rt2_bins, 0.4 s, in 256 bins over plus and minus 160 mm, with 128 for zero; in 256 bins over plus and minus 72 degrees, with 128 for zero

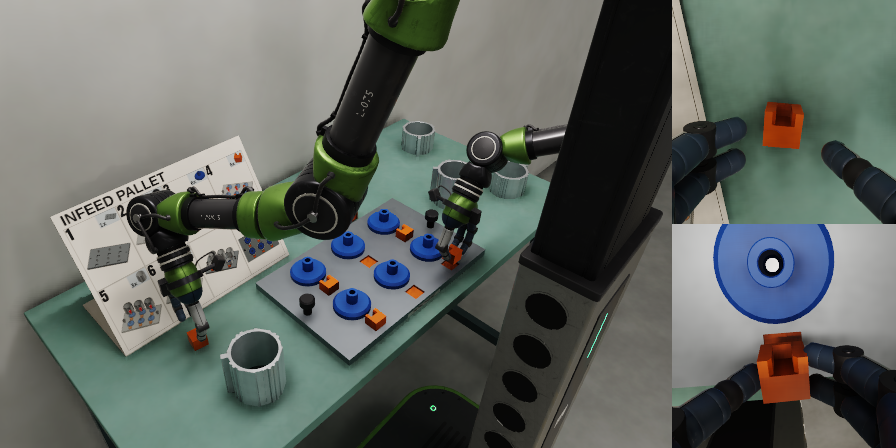R 166 -114 62, 0 0 -100, -4 -100 0, 25, tips 0 -21 144, 12 21 146, -12 21 146. L 416 406 62, 0 0 -100, -98 20 0, 49, tips 0 34 145, 12 -33 147, -12 -33 146. Base. Camera -265 731 864, 53 -57 -62, -73 -68 0

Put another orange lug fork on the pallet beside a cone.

0 130 128 114 128 128 125 235 128 128 128 128 128 128 128 128 128 128 128 108 127 127 127 155 128 128 128 128 128 128 128 128 128 128 128 128
